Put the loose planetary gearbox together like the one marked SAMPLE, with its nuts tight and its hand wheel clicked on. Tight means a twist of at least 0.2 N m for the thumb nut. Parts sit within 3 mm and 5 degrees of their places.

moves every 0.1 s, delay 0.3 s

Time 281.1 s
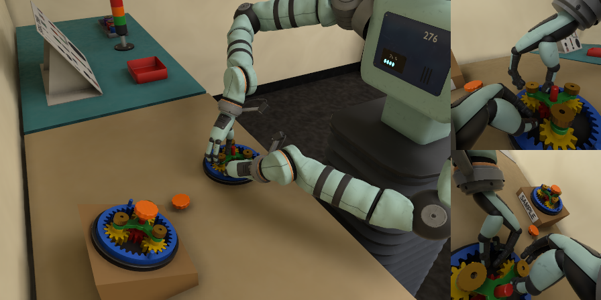C537 R498641435500600502448501415035t512516604i518563605m503563605e517577525 L507650431493573569600500509000t514469604i513451605m504464563e595618361

R499498499499452499500
R501498498499459498500t500506500i500496500m500495500
R501499499499479499500
R501500500i500496500m500495500
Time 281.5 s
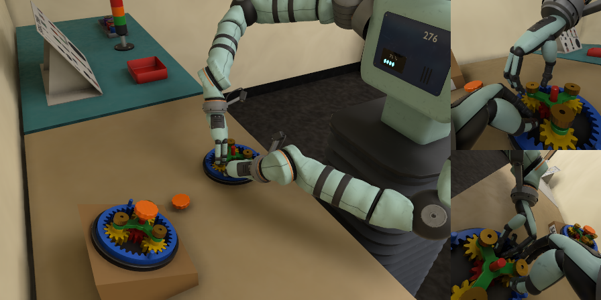C537 R497640435498600502523503403035t512515604i518563605m503563605e514573519 L507650431493573569600501509000t514470605i513452606m505464563e595618361

Rt500504500i500496500m500495500 Li499497500
Rt501500500i500496500
Rt501506499i500498500m500499500 Li499497500
Rt502516495i499493498m500497498
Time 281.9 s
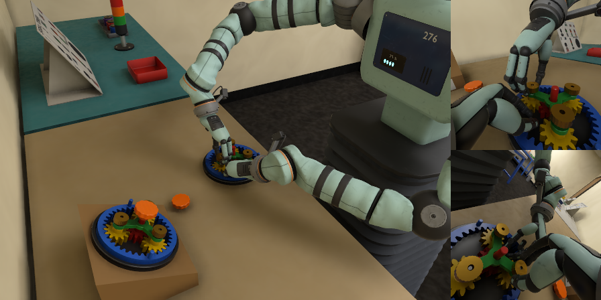C537 R498640434499600500549501413026t512520605i518558605m503558605e513575516 L507650431493573569600500509000t514470605i513452606m505464563e595618361

Rt503526491i499487495m500494497
Rt503526490i499486495m500494497
Rt503527490i500485495m500493498 Lt490504500
Rt503526490
